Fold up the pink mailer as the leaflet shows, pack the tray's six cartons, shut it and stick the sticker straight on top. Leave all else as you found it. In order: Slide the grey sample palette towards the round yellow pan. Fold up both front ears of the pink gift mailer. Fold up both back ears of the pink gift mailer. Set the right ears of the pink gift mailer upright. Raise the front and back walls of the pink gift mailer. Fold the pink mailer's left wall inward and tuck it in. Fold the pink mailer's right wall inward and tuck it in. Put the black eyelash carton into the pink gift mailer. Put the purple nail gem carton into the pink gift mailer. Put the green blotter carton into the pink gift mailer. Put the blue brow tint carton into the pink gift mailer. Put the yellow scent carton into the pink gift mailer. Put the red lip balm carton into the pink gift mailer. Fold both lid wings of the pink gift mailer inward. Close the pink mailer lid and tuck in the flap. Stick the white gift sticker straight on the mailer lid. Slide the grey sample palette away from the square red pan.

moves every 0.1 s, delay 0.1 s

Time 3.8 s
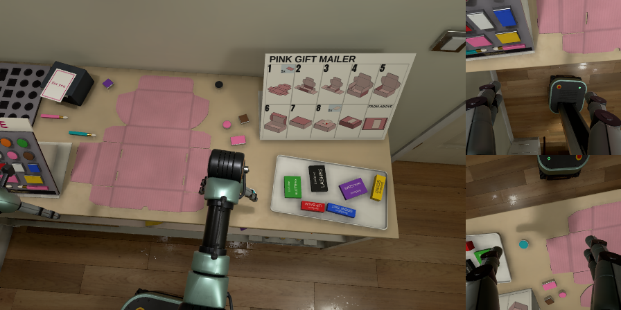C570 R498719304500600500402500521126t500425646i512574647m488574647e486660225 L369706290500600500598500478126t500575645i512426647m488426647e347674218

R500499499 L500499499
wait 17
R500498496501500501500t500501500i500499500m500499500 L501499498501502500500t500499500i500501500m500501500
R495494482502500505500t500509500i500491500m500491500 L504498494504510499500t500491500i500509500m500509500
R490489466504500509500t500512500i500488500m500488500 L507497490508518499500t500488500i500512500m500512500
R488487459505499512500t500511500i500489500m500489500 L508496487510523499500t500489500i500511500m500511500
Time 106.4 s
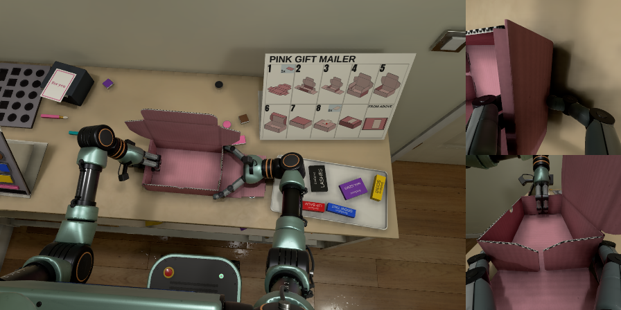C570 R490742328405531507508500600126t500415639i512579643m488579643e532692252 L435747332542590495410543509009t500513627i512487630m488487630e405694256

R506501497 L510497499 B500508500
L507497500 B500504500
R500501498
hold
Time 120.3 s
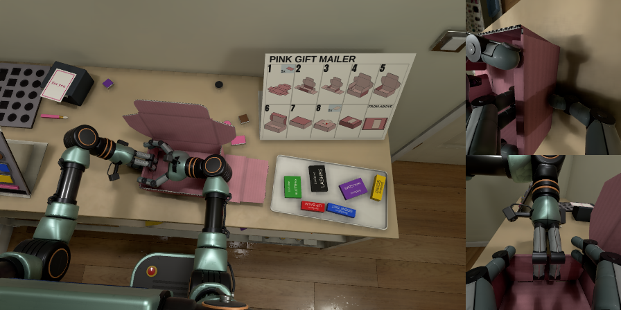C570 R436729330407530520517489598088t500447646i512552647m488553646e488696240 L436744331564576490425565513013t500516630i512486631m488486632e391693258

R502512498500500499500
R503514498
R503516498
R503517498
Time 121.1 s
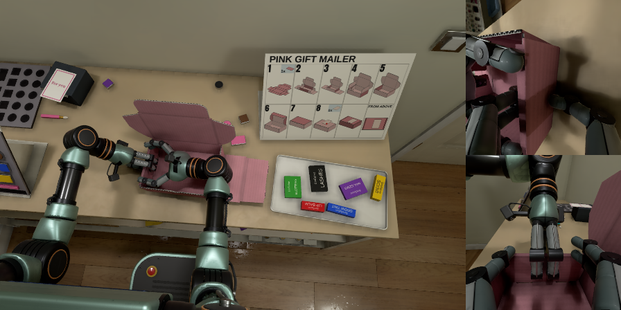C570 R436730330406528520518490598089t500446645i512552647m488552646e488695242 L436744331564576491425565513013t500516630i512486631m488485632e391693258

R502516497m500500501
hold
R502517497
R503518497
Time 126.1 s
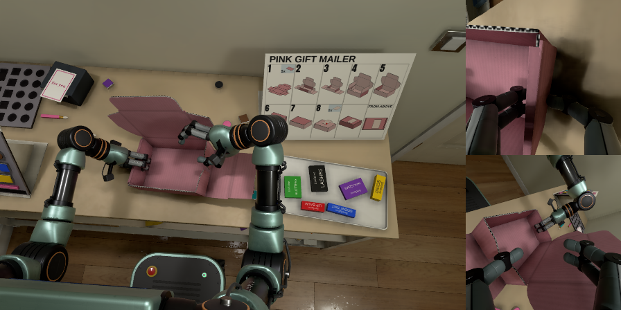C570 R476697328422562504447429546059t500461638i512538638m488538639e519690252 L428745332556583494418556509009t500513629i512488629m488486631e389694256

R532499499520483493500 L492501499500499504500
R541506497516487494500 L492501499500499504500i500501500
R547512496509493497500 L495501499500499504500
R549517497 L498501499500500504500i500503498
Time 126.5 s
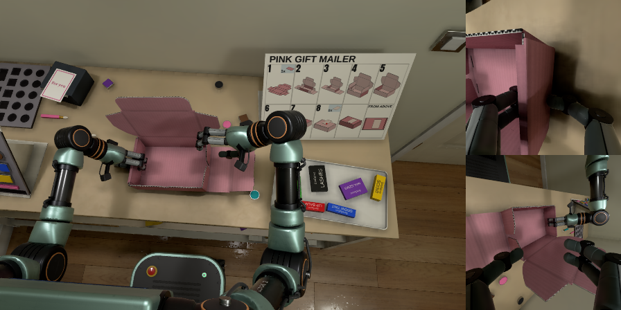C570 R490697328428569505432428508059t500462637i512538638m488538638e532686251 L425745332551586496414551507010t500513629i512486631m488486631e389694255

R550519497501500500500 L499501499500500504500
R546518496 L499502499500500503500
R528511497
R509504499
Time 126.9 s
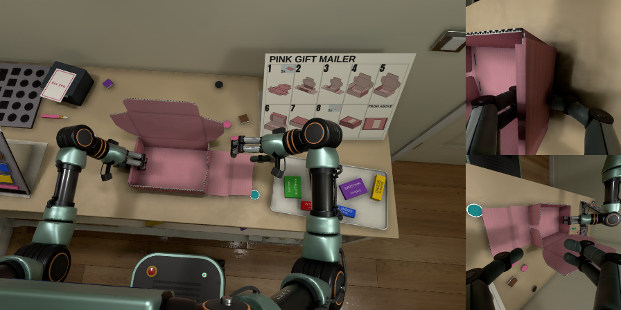C570 R511704327428569505431427505059t500462637i512538638m488538638e546678245 L425746332546589496412546507010t500513629i512486630m488485631e391694255

L498501499500500500500
hold
hold
hold
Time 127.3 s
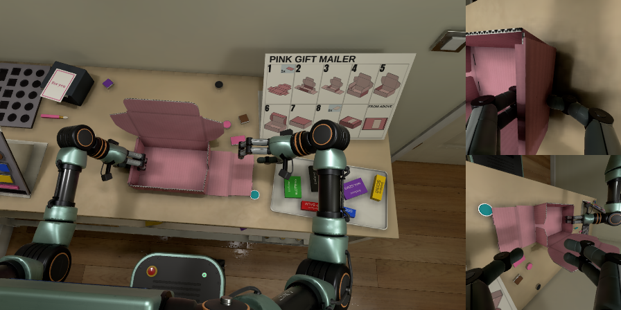C570 R514705327428569505431428505059t500462637i512538638m488538638e547678245 L424746332546589496411546507010t500513629i512486630m488485631e391694255

hold
R498498499
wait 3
Lt500496498i500507497m500505498
Lt500492496i500510495m500508497
Lt500488493i500513493m500511495
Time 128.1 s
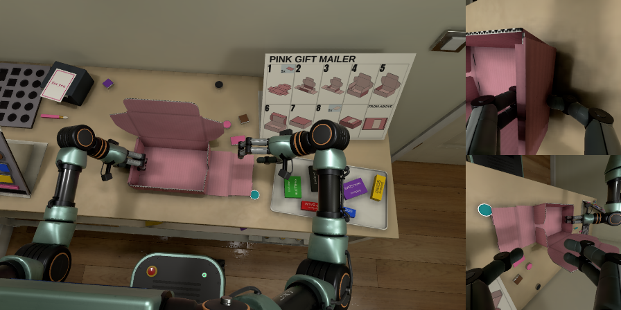C570 R513705327428569505431428505059t500462637i512538638m488538638e547678245 L424746332546589496411546507010t500513629i512486630m488486631e391694255

hold
hold
Lt500488492m500508496
R500501499 Lt500487492i500509497m500507498
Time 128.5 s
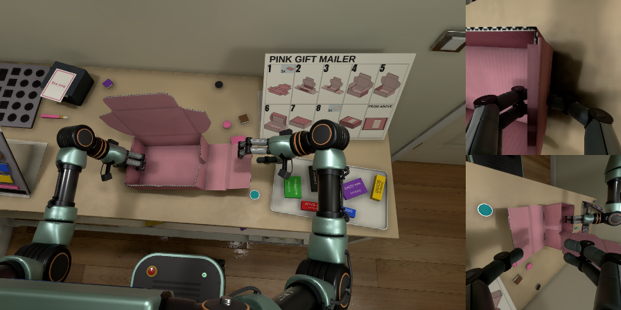C570 R513705327428569505431428505059t500462637i512538638m488538638e547678245 L424746332545589496411546507006t500512630i512490628m488490629e391694255

R502509499 L499501499500500496500
R504517499 L498502499499500493500
R505521500500501499500 L498503499499500492500t500486491i500509496
R506522500 L498503499499500492500
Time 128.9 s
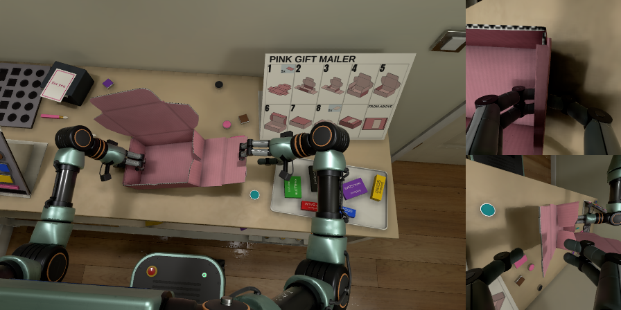C570 R515709327428569505431428505059t500462637i512538638m488538638e546678245 L424746332550587495414550507005t500512630i512490628m488490629e389694256

R506521499 L498504499499500492500
R507520498 L498504499499501492500
R504513498
L499503499499500498500
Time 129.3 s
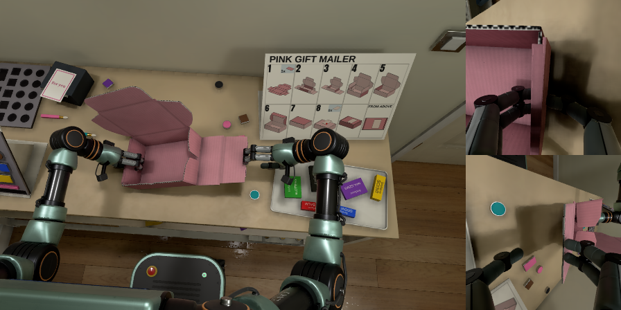C570 R518719326428569506431428505060t500462637i512538638m488538638e545680245 L424746332559580494420559507005t500511630i512489629m488489630e384695257

Rm500499500
hold
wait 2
R499499500
hold
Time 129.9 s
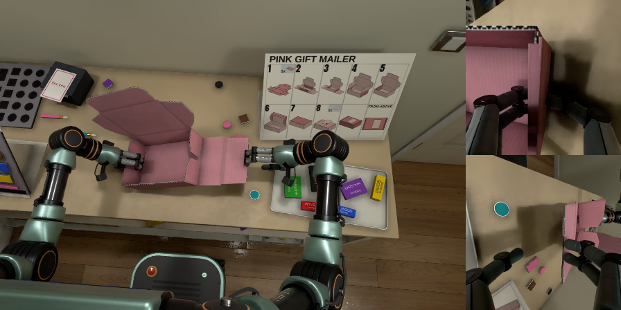C570 R518720326428570506431428505059t500462637i512538638m488538638e544680244 L424746332560580494421561506005t500511629i512488629m488488630e383695257

R499499501
hold
hold
hold
R486489500499501500500 Lt500487490
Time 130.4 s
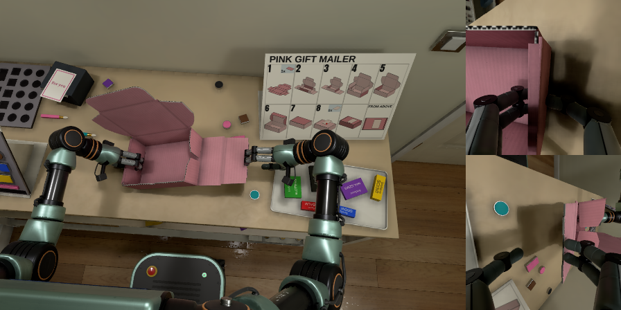C570 R518720327428570506431428505059t500462637i512538638m488538638e544680245 L424746332560580494421561506005t500511629i512488629m488488630e383695257

R474481501499502500500
R473487501
R479498501
R483506501
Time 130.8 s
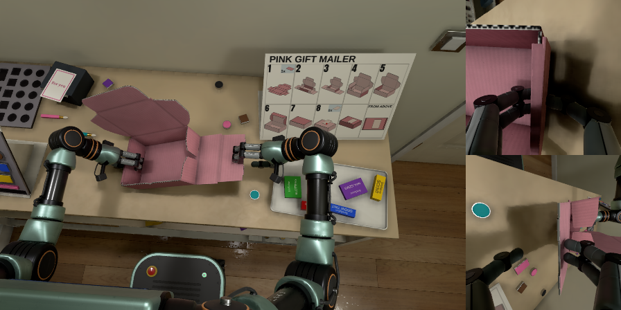C570 R509715327429570507431428507059t500462637i512538638m488538638e542682244 L424746332560579494421561506005t500511629i512489629m488489630e383695257

R486510500
R491507500
hold
hold
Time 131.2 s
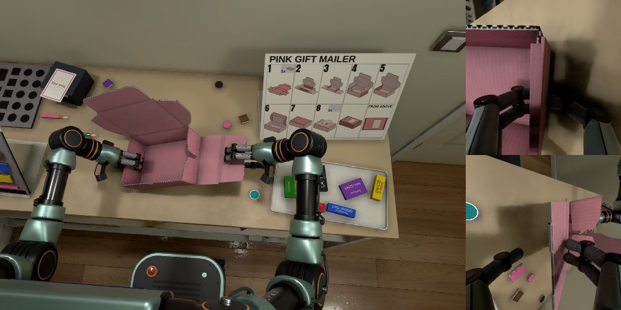C570 R504718328428569506431428507059t500462637i512538638m488538638e537685245 L424746332560580494421561506005t500511629i512489629m488489630e383695257

hold
Rt500504495i500494493
Rt500505493
Ri500495494
Ri500495498
Ri500495499
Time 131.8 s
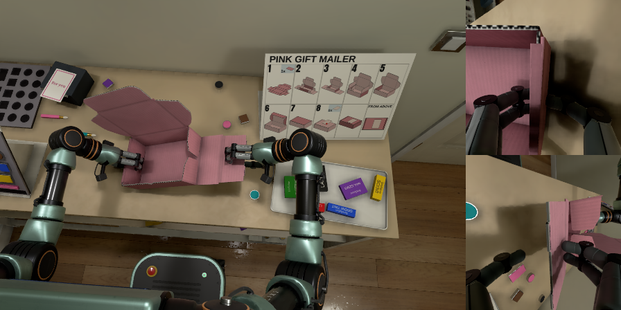C570 R504718328428569506431428507052t500466631i512533632m488538638e537685245 L424746332560580494421561506005t500511629i512489629m488489630e383695257

Rt500501499
Rt500502499i500494499 Lt500487489i500510497m500508498
Rt500503500i500499500
hold
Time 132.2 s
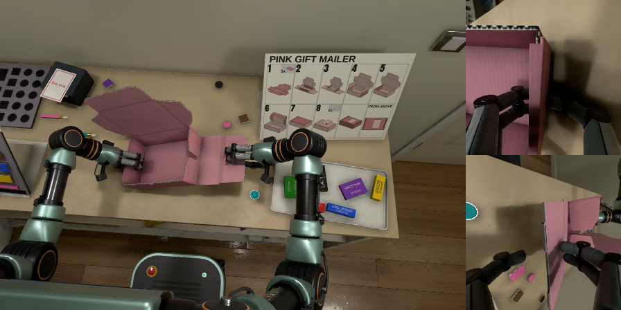C570 R504718328428570506431428507049t500467629i512528631m488538638e537685245 L424746332560580494421561506005t500511629i512489629m488488630e383695257

Rt500502500
Ri500501500
hold
Rt500508500
Rt500507500
Rt500506500
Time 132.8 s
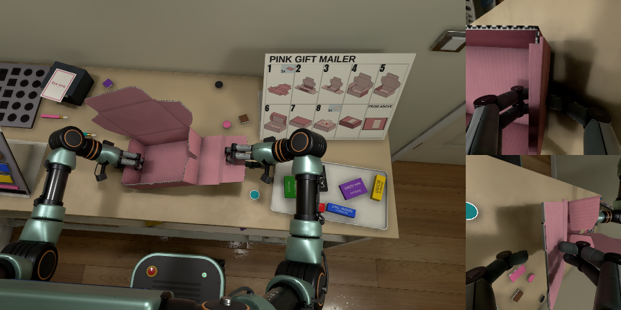C570 R504718328428569506431428507044t500472629i512529631m488538638e537685245 L424746332560579494421561506005t500511629i512488629m488488630e383695257

Rt500503500
hold
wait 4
Rt500496500i500498500m500499500
Rt500498499i500496499m500496500
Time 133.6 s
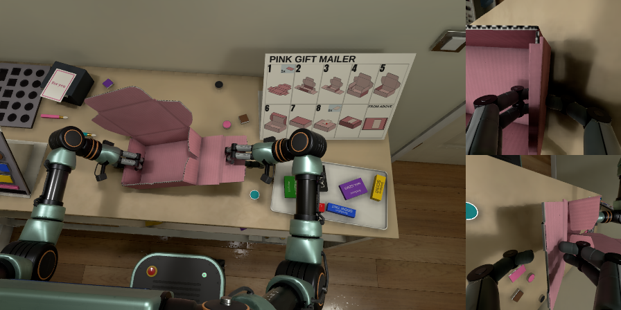C570 R504718328428570506431428507038t500478629i512529631m488538638e537685245 L424746333560579494421561506005t500511629i512488629m488488630e383695257

Rt500502498i500494498m500493499
Rt500505497i500494497m500492498
hold
Rt500503499i500497499
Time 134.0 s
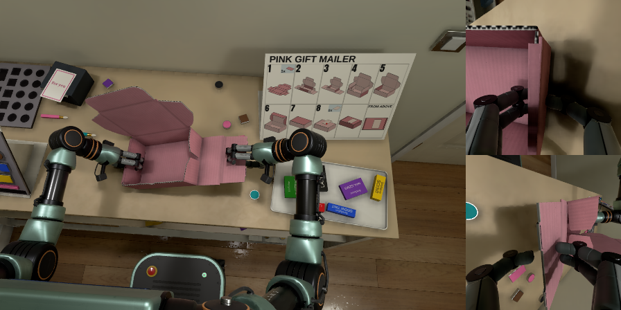C570 R504718328428570506431428507030t500479627i512523629m488531637e537685245 L424746333560579494421561506005t500511629i512488629m488488630e383695257

Ri500498500m500498499
Ri500498500m500499498 Lt500486488
Rt500502500i500497500m500498497
Rt500502500m500498497
Rt500503500i500497500m500498497
Rt500505499i500494499m500496494
Rt500505499
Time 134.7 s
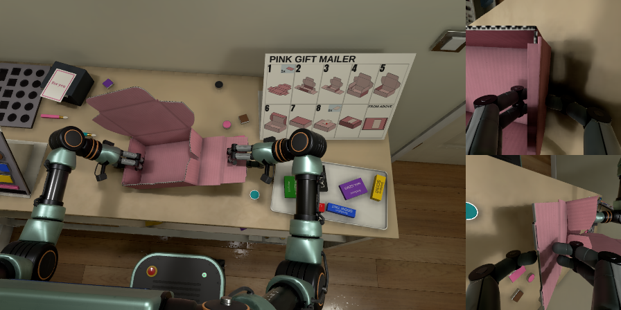C570 R504718328428569506431428507023t500483627i512519629m488526633e537685245 L424746333560579494421561506005t500510629i512488630m488488630e383694257

Rt500504499m500497497
Rt500503500i500497500
Ri500497500m500499500
Rt500502500i500497500m500498500
Rt500503500i500497500m500498500
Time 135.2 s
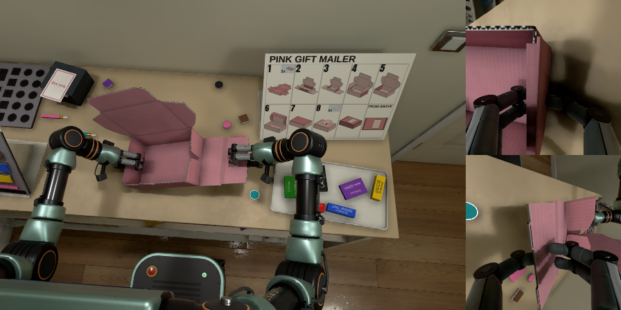C570 R504718328428569506431428507012t500489626i512514628m488522628e537685245 L424746333560579494421561506006t500510629i512488630m488488631e383694257

Ri500497499m500497500
Rt500503499i500496499
Rt500503499m500498500
Rt500503499i500495499m500498500
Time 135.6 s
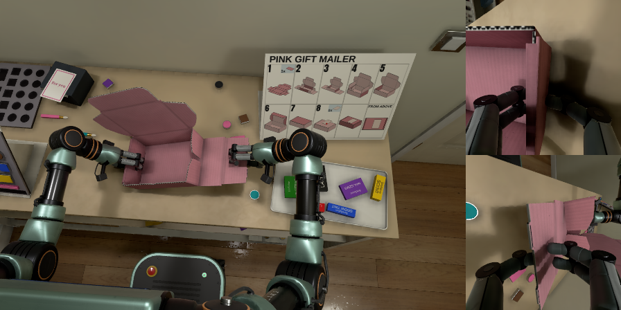C570 R504718328428569506431428507008t500491626i512513628m488520628e537685245 L424746333560579494421561506006t500510629i512488630m488488631e383694257

hold
Rt500503499i500495499m500498500
Rt500504499i500494498
Lt500488490i500510497m500508498
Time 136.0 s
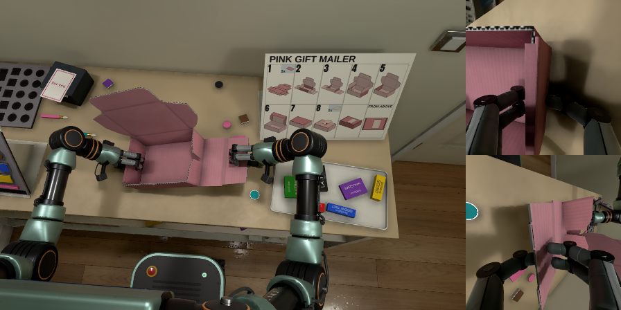C570 R505718328428569506431428507006t500492627i512512629m488518628e537685245 L424746333560579494421561506006t500510629i512488630m488488631e383694257

R498505499m500499500 L500503499500500502500t500494495i500505498m500504499
R497512499i500493498m500499500 L503503500501500505500t500501500i500501500m500501500
R496517500i500494498 L505503501501501506500t500502500i500499500m500499500
R496519501t500504499m500499500 L507502502500501507500t500503501i500498500m500498500
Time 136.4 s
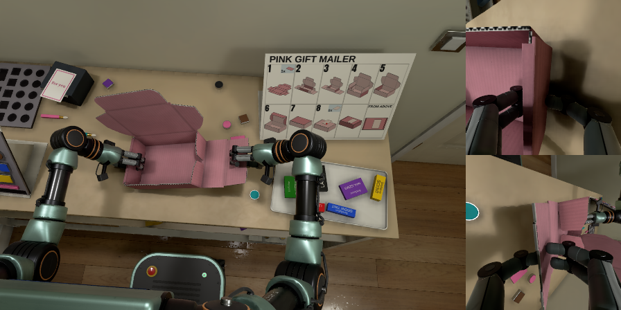C570 R505721327428569506431428507003t500493626i512510629m488516628e536685245 L425746333557582494419558507007t500511628i512487630m488487631e385694257

R496518500501500500500m500499500 L507501502500501507500t500503500i500497499m500497499
R495518499 L508498502501501506500t500502500
R490508498500499496500i500495498m500498500 L506498501502500504500i500499500
R481494498500499490500t500504499i500494497 L504498500501500502500i500501500
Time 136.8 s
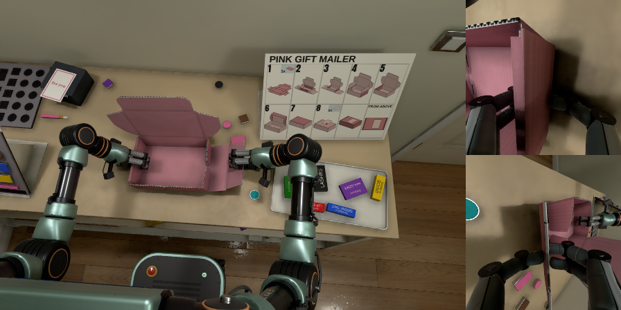C570 R504729328428569507431428507002t500494627i512510629m488515628e533687245 L427747334549587494413549508015t500516629i512484630m488484631e391694257

R475485499500500486500
R472485500499500485500i500493496
R472486502499500487500m500499500 Lt500498499
R472488502499500489500t500505498i500492496
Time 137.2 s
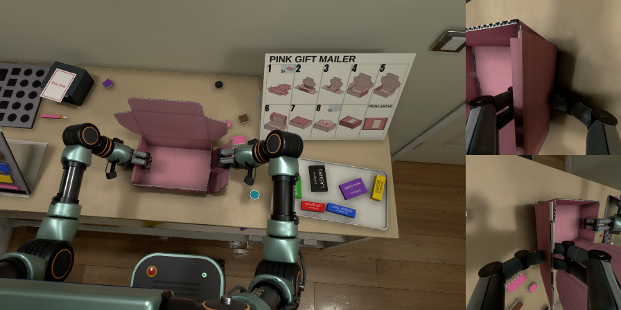C570 R495725328441581506419441507002t500494627i512511630m488514628e524691246 L428747334547588495412547509016t500517630i512485630m488484631e393693257

R481492501499500493500
R491496500 Lt500497499
hold
Ri500491494
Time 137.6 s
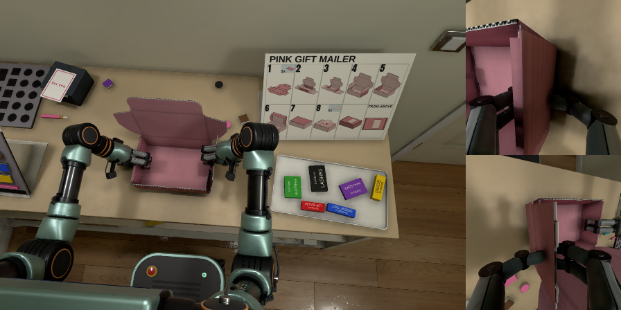C570 R488722329451587505413451509002t500494627i512511631m488514628e512693249 L428747334547588495412548509015t500516629i512485630m488484631e393693257

R499499499t500504499 L500499499
R494495500501500503500t500502499i500496498 Lt500498499
R489490502501500506500t500499500i500501500m500501500
R487489502501501511500t500498500i500502500m500502500
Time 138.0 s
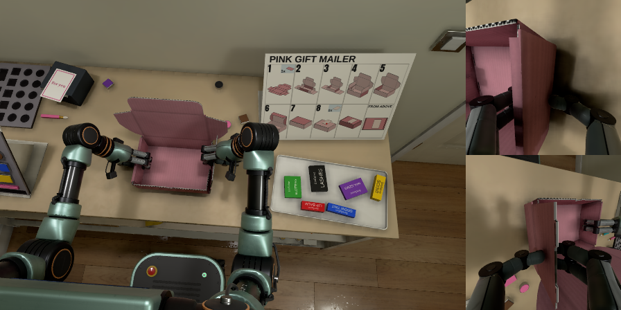C570 R487722329449586505414449508002t500493628i512511631m488514629e512693249 L428747334547588495412547509014t500515629i512485630m488484631e393693257

R487492501501500516500t500497500i500503499m500503500
R489496499502500519500t500496500i500503499m500504499
R490497500502500519500t500487502i500509499m500510500
R491498500502500519500t500481504i500511498m500513500
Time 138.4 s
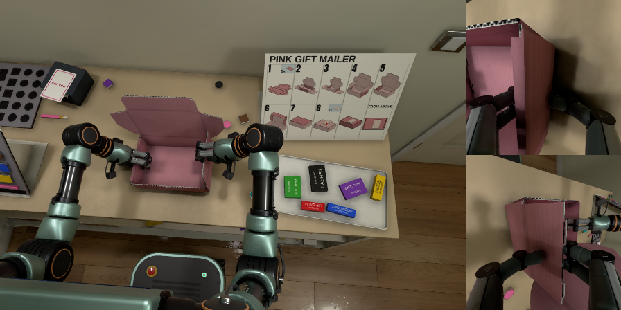C570 R482718330433574507427432507009t500491626i512515632m488518629e516693248 L428747334547588495412548509014t500515629i512485630m488484631e393693257

R491498500502500519500t500481504i500511498m500513501
R490501500502500519500t500485503i500505499m500509501
R488504500502500519500t500491502i500501500m500499501
R493507500t500496501i500498501m500494501
